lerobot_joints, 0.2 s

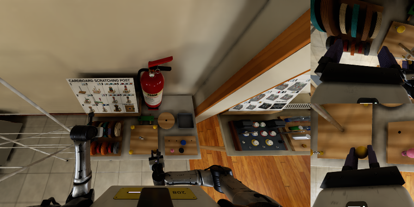R joints 2 21 -94 104 -46 -80 92, 156 1 58, 71 13 -69, 16 -99 -2, 28. L joints -19 16 12 131 20 -105 2, 287 347 189, 14 1 -99, 1 -100 0, 94. Torso joints 497. Base. Head 0 69. Camera 216 0 872, 36 0 -93, 0 -100 0
{"right_j1.pos": 2.0, "right_j2.pos": 21.2, "right_j3.pos": -93.6, "right_j4.pos": 104.5, "right_j5.pos": -46.0, "right_j6.pos": -80.2, "right_j7.pos": 91.5, "right_grip.pos": 30, "left_j1.pos": -18.9, "left_j2.pos": 15.7, "left_j3.pos": 12.3, "left_j4.pos": 130.8, "left_j5.pos": 19.8, "left_j6.pos": -105.4, "left_j7.pos": 1.9, "left_grip.pos": 100, "t1.pos": 497.2, "forward.pos": 0.0, "left.pos": 0.0, "turn_left.pos": 0.0, "pan.pos": 0.1, "tilt.pos": 68.8}

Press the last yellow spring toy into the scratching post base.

{"right_j1.pos": 2.1, "right_j2.pos": 21.5, "right_j3.pos": -93.8, "right_j4.pos": 104.4, "right_j5.pos": -46.6, "right_j6.pos": -79.9, "right_j7.pos": 91.6, "right_grip.pos": 0, "left_j1.pos": -18.9, "left_j2.pos": 15.7, "left_j3.pos": 12.4, "left_j4.pos": 130.8, "left_j5.pos": 19.8, "left_j6.pos": -105.5, "left_j7.pos": 1.9, "left_grip.pos": 100, "t1.pos": 497.2, "forward.pos": 0.0, "left.pos": 0.0, "turn_left.pos": 0.0, "pan.pos": 0.1, "tilt.pos": 68.8}
